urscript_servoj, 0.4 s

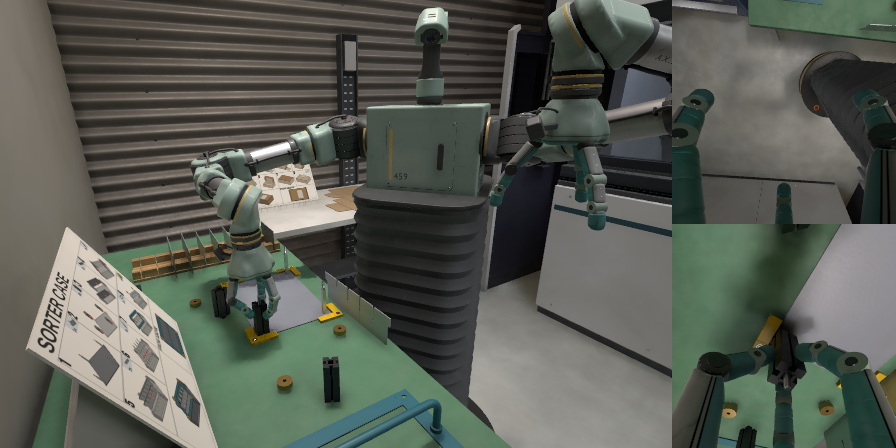R joints 73 50 -82 110 -133 106 61, 449 -243 59, -4 4 -100, -82 58 5, 24, tips 0 -18 145, 18 10 146, -19 10 146. L joints 112 58 -80 123 -115 136 -70, 362 271 320, 0 0 -100, 0 -100 0, 142, tips 0 82 147, 71 -41 147, -71 -41 147. Torso joints 405. Base. Camera 981 210 472, -85 -42 -32, -44 90 -3
servoj([1.2807, 0.8739, -1.4393, 1.9233, -2.3132, 1.8522, 1.0666]) # right
rq_move(212) # right
set_thumb([0.000, -0.018, 0.145]) # right
set_index([0.018, 0.010, 0.146]) # right
set_middle([-0.019, 0.010, 0.146]) # right
servoj([1.9483, 1.0046, -1.3948, 2.1463, -2.0024, 2.3650, -1.2275]) # left
rq_move(0) # left
set_thumb([0.000, 0.082, 0.147]) # left
set_index([0.071, -0.041, 0.147]) # left
set_middle([-0.071, -0.041, 0.147]) # left
set_torso([0.405])
set_base([0.000, 0.000, 0.0000])

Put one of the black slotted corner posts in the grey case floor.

servoj([1.2802, 0.8752, -1.4392, 1.9228, -2.3130, 1.8515, 1.0651]) # right
rq_move(193) # right
set_thumb([0.000, -0.025, 0.146]) # right
set_index([0.024, 0.014, 0.146]) # right
set_middle([-0.025, 0.014, 0.146]) # right
set_base([0.000, 0.000, 0.0003])
